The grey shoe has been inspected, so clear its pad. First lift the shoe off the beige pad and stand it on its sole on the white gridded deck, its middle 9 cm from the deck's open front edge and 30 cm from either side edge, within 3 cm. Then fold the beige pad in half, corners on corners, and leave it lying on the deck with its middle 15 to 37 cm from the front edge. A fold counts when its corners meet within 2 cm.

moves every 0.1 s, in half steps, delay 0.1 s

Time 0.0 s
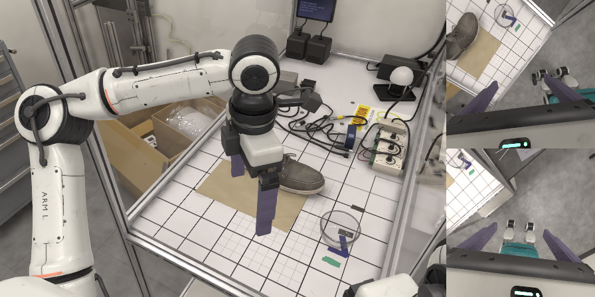C541 R536608272500600500526500403128e531575205 L511619354500600500526500403128e439573357

hold
L502500502500498500500
L509506507498490498500
L522514516494474497500
L535522529492456497500
L546530544490440495500
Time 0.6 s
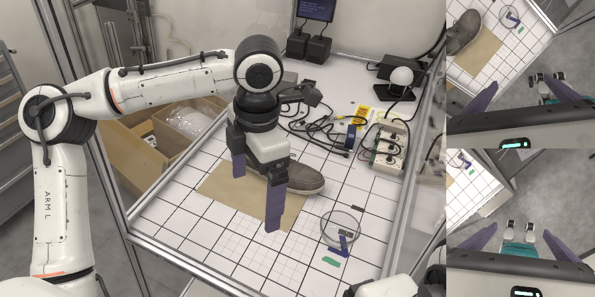C541 R536608272500600500526500403128e531575205 L514621357502600497539496408128e440573358

L553536560489426493500
L555544579491414493500
L555552598493406493500e533506505
L548554616495398490500e534506503
L538554629499394490500e533510505
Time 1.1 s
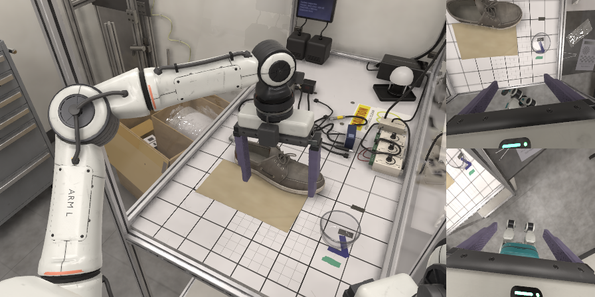C541 R536608272500600500526500403128e531575205 L529633378512599493592486464128e448574359

L526550638503396490500e533514507
L514544641507402487500e531514507
L502536638509410487500e527514506
L491524625511422487500e522512504
L487514608513434487500e516510503
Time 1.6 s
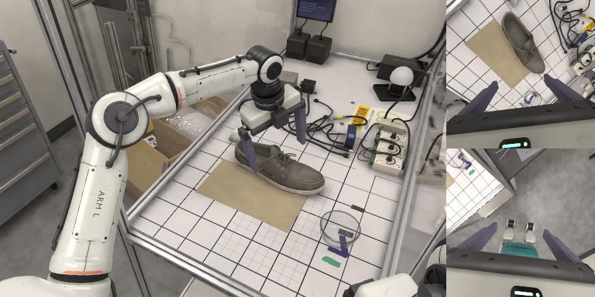C541 R536608272500600500526500403128e531575205 L533646415520597512582476552128e459579361

L487508585513450489500e512508501
L489504561509466491500e510504501
L495500533506482495500e504500500
L499498512504494498500
L500500502502498500500
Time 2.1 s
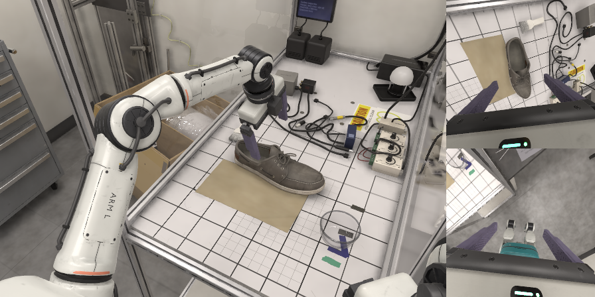C541 R536608272500600500526500403128e531575206 L530647432521594526558466574128e462581362

hold
hold
L505526508e499518512
L509552515e500538526
L512574521e506548528
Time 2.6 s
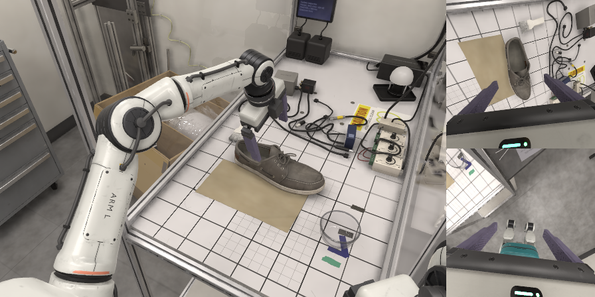C541 R536608272500600500526500403128e531575205 L531651433521594527557466574128e462582363

L516580525
L516582525
L516580523
L514568521
L512552517
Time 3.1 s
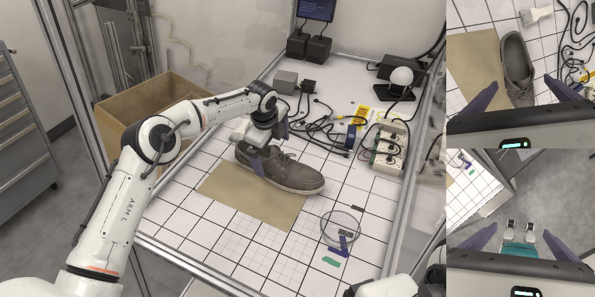C541 R536608272500600500526500403128e531575206 L535673440520594527557466575128e468596369

L507536511
L505526508
hold
L502504500
hold
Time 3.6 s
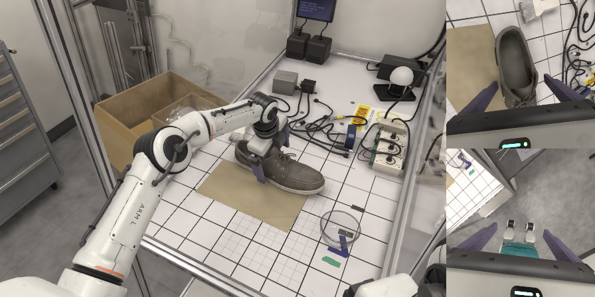C541 R536608272500600500526500403128e531575206 L537681442521594527557466575128e472603370

L500500500500500500460
L500500500500500500460
L500500500500500500460
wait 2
L500500500500500500460
L500498500500500500460
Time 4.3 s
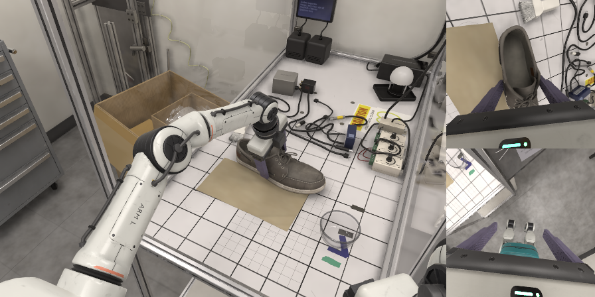C541 R536608272500600500526500403128e531575206 L537681442521594527557466575092e472603370

L502500500500500500490
L502496500500500500490
L500480500500500500490
L500462500
L502454500
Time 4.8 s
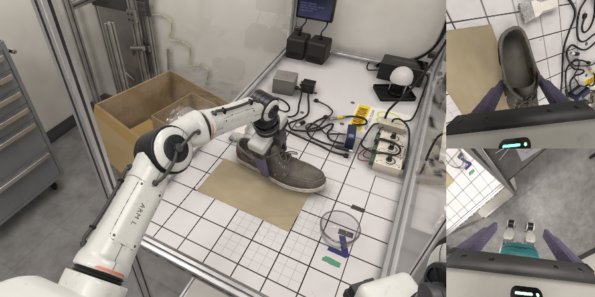C541 R536608272500600500526500403128e531575206 L537678442520594527558466575091e473602370

L500460498
L500476500
hold
hold
hold
hold
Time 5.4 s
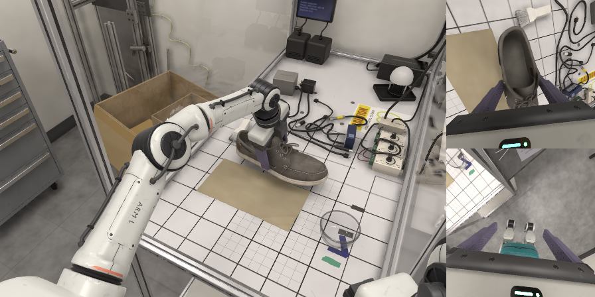C541 R536608272500600500526500403128e531575206 L537672442520594527557466575091e472600369

hold
L482496474
L461494443e427434496
L447490422e413428490
L442492411496500500500e416436481
L441496405
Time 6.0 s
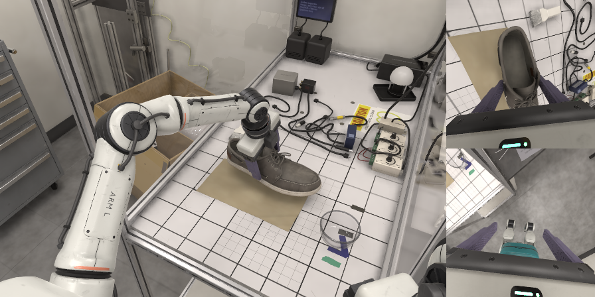C541 R536608272500600500526500403128e531575206 L528671430521594528557465574091e459588368

L443498403496500502500
L451498400496500502500
L459500399496498504500e451466472
L467502397496498504500e448486484
L473504394496500502500e451498492
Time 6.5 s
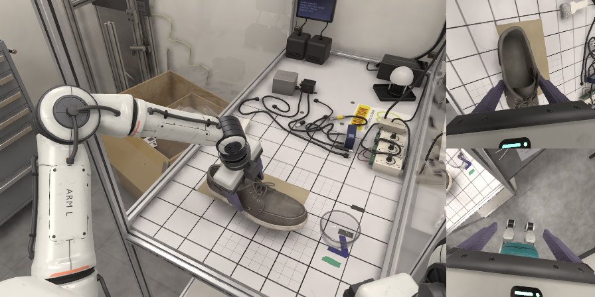C541 R536608272500600500526500403128e531575206 L515672402519595526557468576091e441575360

L479508393496500502500e467494487
L481514401e477498492
L488522433e490506503
L495530468e507506507
L499530490
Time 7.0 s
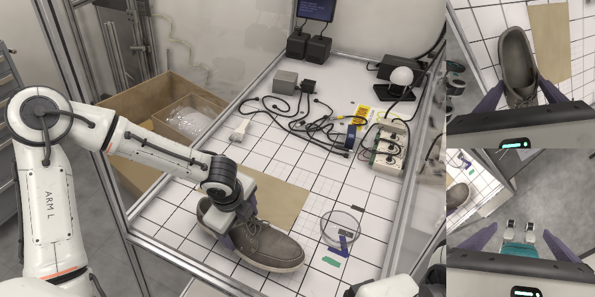C541 R536608272500600500526500403128e531575206 L509676379518595525557469576091e433573357

L500522496
L500510498
hold
hold
L500504500498500500537
hold
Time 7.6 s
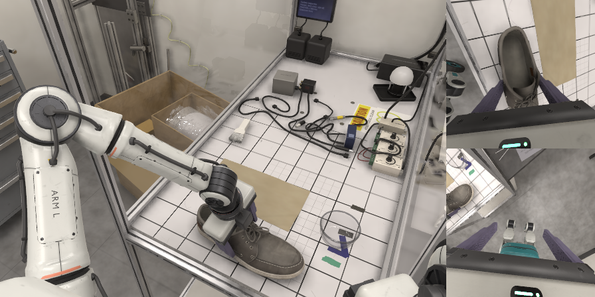C541 R536608272500600500526500403128e531575205 L509680378518595525557469576091e435574358

hold
hold
hold
hold
hold
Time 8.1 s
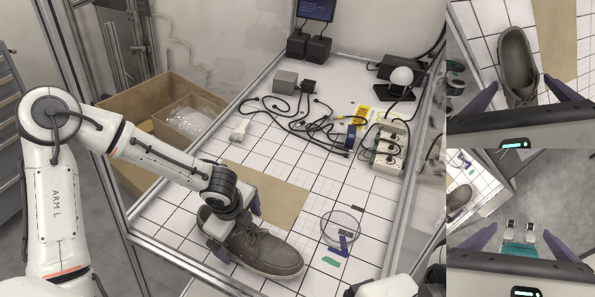C541 R536608272500600500526500403128e531575205 L509681378518595524557470576128e435574358

hold
L495472492
L489440485
L484420479e444500485
L484412479500502502462e445506487
L491414489500508504500e459506490
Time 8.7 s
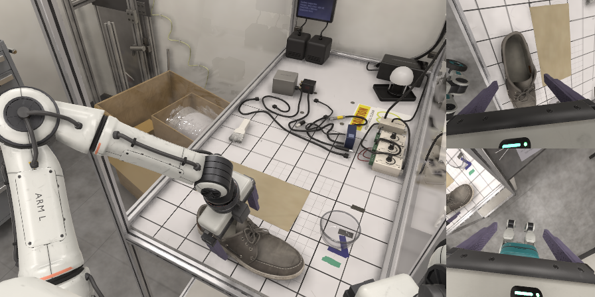C541 R536608272500600500526500403128e531575206 L507670375518595524557469576128e427573355

L498426504503516506500e475520508
L517456533503534510500e503532530
L533486559505550514500e530532540
L540502571510556517500
L541502573509558515500
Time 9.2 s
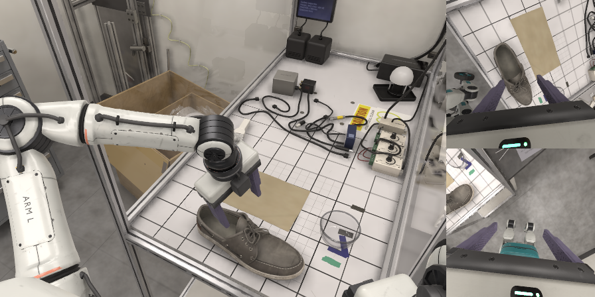C541 R536608272500600500526500403128e531575205 L510654380518596522576473558090e424579359

L541500573509560515500
L539502573509560515500
L534510569509558515500
L528520568509556513500
L516538573511554513500
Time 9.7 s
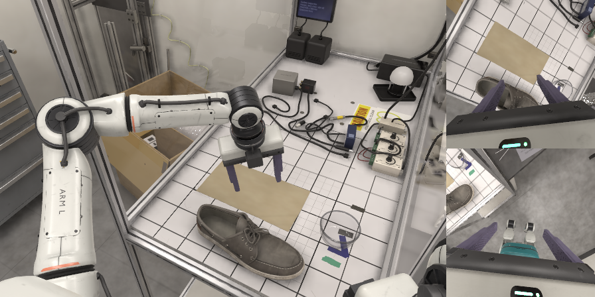C541 R536608272500600500526500403128e531575205 L520655400514597520599484506090e438586368

L507556576509550511500
L498568572507548511500
L494570567509544509500
L495556553509536507500
L495540537505524506500
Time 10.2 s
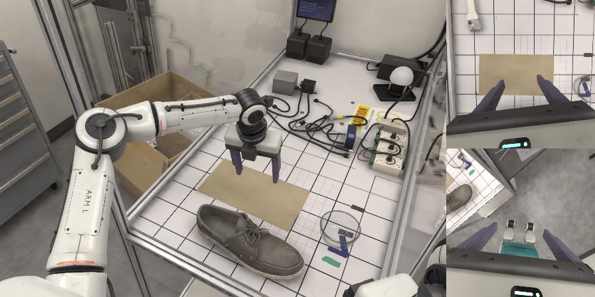C541 R536608272500600500526500403128e531575205 L522670420513597520591497459090e446596373

L498520518502512502500
L499506506502504500500
L500500502
hold
L500504500
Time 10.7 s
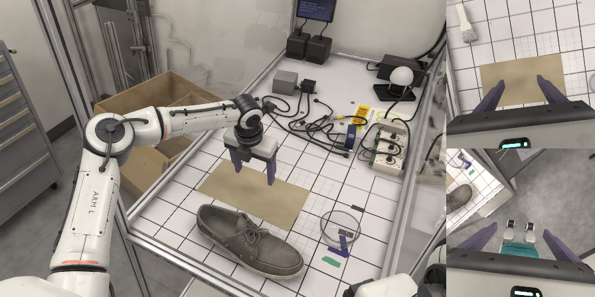C541 R536608272500600500526500403128e531575205 L521676425513597521586500448090e448599374

L500524498
L500544500
L500550500
L502544500
L500530500
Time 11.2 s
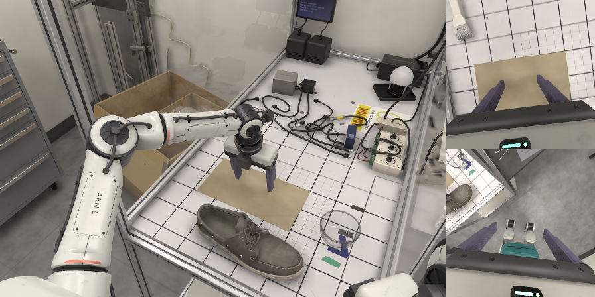C541 R536608272500600500526500403128e531575205 L521684425512597521586500449090e449601375

L500520500
hold
hold
hold
L500506500
L500508500
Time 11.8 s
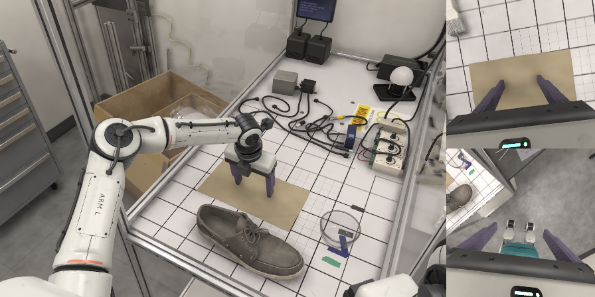C541 R536608272500600500526500403128e531575205 L521688425512597521586500449090e449603375

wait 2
L500508500500500500490
L500508500500500500490
L500508500500500500490
hold
L498508500498500500490
L498508500498500500490
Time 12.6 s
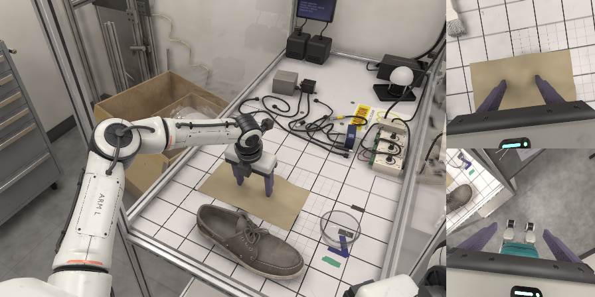C541 R536608272500600500526500403128e531575205 L521688425513597522586500449080e449603375

L498508502500500502490
L498508500500500502490
L498508500498500500490
L498508500498500500490
L498508502500500500490
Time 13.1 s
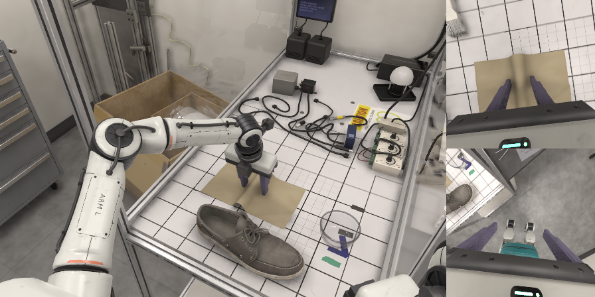C541 R536608272500600500526500403128e531575205 L521689425513597521586500448053e450603375

L498508500500500500490
L498508500500500500490
L498508500500500502490
L498508500500500502490
L498508500498500500490
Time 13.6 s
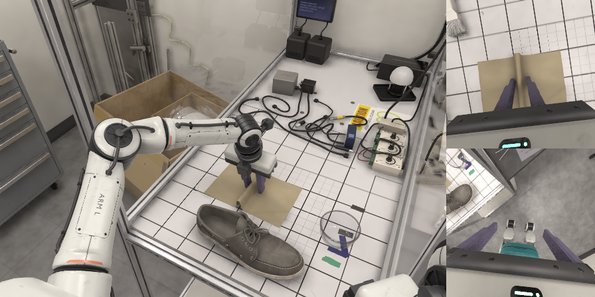C541 R536608272500600500526500403128e531575205 L521688425513597521585500448031e450603375

L496508500498500500490
L496508500500500500490
L498508500500500502493
L498508500498500502494
hold
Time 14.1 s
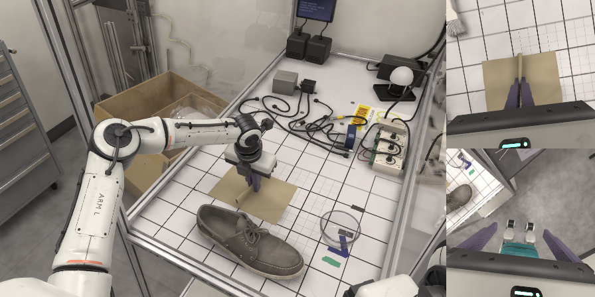C541 R536608272500600500526500403128e531575205 L521688425513597521585500448005e449603375

hold
hold
L498508502500500500490
hold
L498508500
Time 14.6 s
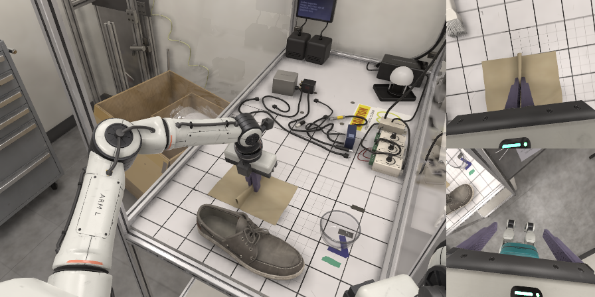C541 R536608272500600500526500403128e531575205 L521688425513597521585500448004e450603375

L494496503503498506500
L489472507507498511500
L485444511512500517500e517462484
L477424512512500521500e524452480
L471420517517500529500
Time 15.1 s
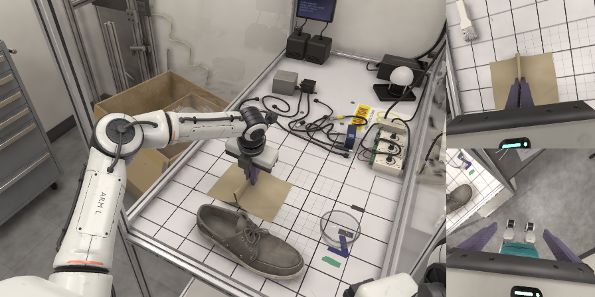C541 R536608272500600500526500403128e531575206 L518680426504596527585511449004e451599374

L462424523521500536500
L454426528526500544500
L448428531531500552500
L452436528528500548500
L462450521521498538500e535494485
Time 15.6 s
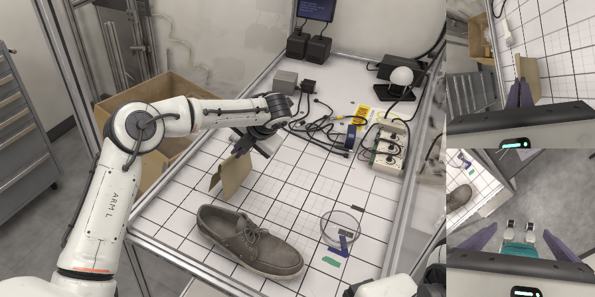C541 R536608272500600500526500403128e531575206 L507659433468582548572554456004e463587366

L475470514514498523500e518504496
L491488507507500509500e506502499
hold
L500500500
hold
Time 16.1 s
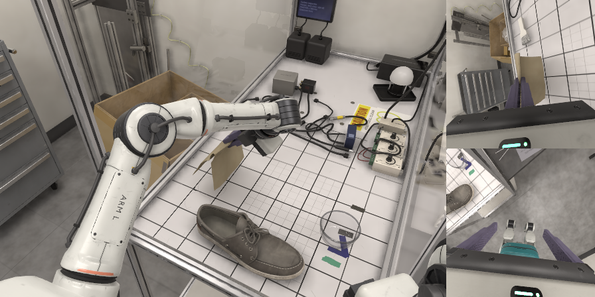C541 R536608272500600500526500403128e531575205 L502653436457572555564567462004e468586364

hold
hold
hold
hold
hold
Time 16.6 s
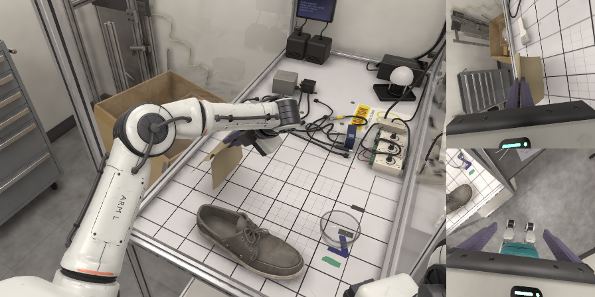C541 R536608272500600500526500403128e531575205 L502654436457572554564567462004e468586364

hold
hold
hold
hold
hold
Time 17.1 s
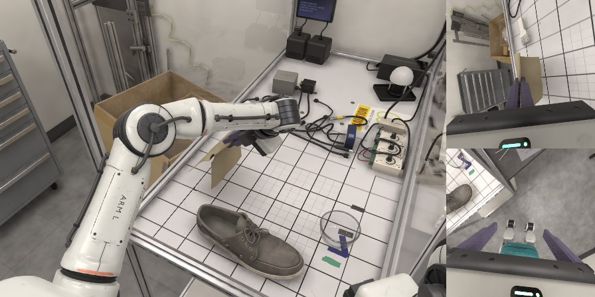C541 R536608272500600500526500403128e531575205 L502654436457572554564567462004e468586364

hold
hold
hold
hold
L517512488
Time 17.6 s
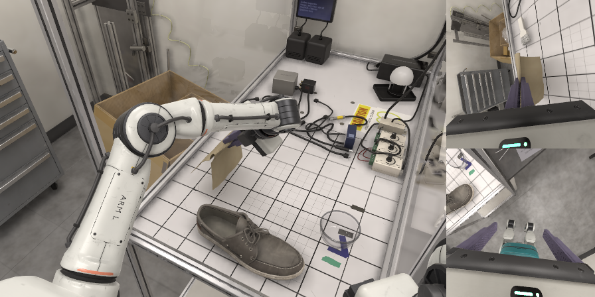C541 R536608272500600500526500403128e531575205 L502654436457572554564567462004e468586364

L538526479e526522502
L552536471e538528501
L555542467
L559544465498500498500
L557548465497500494500e538534497
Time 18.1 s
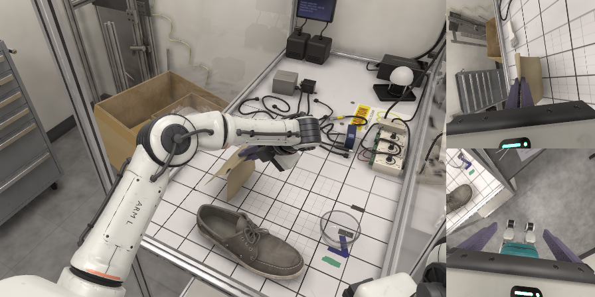C541 R536608272500600500526500403128e531575206 L514662429457572554564567462004e476591363

L552556469495500492500e528536502
L544560474495502492500
L534562479495502490500
L525560486495500490500
L515550493495500490500
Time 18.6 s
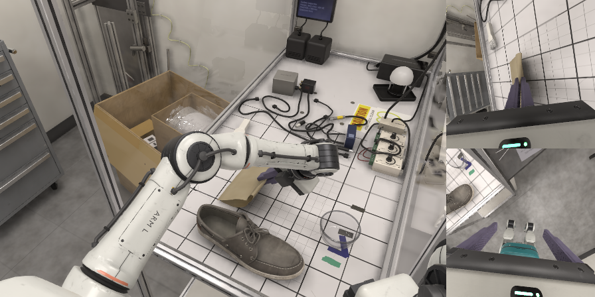C541 R536608272500600500526500403128e531575205 L526678421462577551568561459004e486599362

L510536495
L502518498498500496500
hold
L500500500
hold
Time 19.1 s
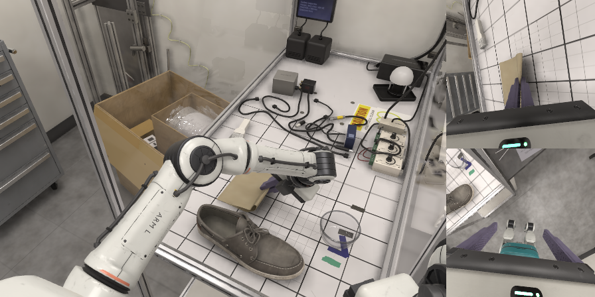C541 R536608272500600500526500403128e531575205 L528685420465580549570557458004e486603363

L500500500500500500526
hold
hold
hold
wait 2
L502496498
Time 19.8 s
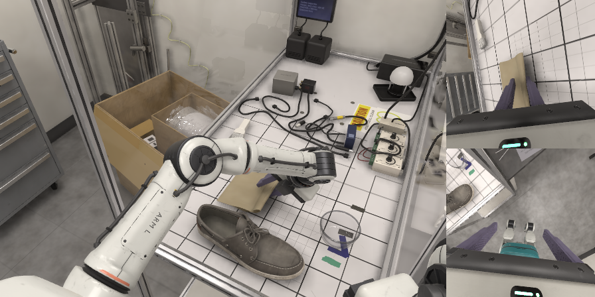C541 R536608272500600500526500403128e531575205 L528685421465580549570557458030e486602363

L511476485
L520454472500500500540
L521434464498500496540
L515424461493500491540
L503422466488500483540
